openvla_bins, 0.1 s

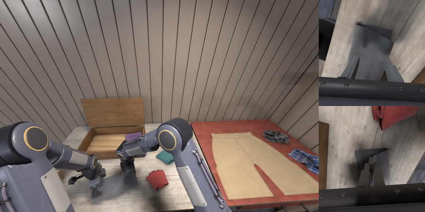R -169 401 649, 0 83 56, 40 52 -76, 7. L -336 448 616, 0 83 56, -40 -51 76, 54. Base. Camera 796, 0 -83 -56

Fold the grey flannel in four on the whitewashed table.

128 128 128 128 128 128 16 127 128 129 128 128 128 126 128 128 128
